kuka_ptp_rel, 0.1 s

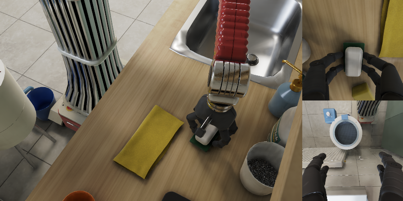R joints 110 44 -93 93 102 -98 -41, 532 -243 206, 0 0 -100, 0 100 0, 126, tips 18 -74 147, 18 74 147, -18 74 147, -18 -74 147. L joints 39 93 -49 75 -84 78 -117, 349 722 26, 0 0 -100, -16 -99 0, 46, tips 18 31 147, 18 -32 146, -18 -31 147, -18 31 147. Torso joints 448. Camera 713 750 706, -47 -26 -84, -47 88 -2

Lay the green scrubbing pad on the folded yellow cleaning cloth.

L: GRIP(23.1)
L: SET_thumb({thumb_x 0.0, thumb_y -3.8, thumb_z 0.0})
L: SET_index({index_x 0.0, index_y 3.4, index_z 0.0})
L: SET_middle({middle_x 0.0, middle_y 3.6, middle_z 0.0})
L: SET_ring({ring_x 0.0, ring_y -3.2, ring_z 0.0})
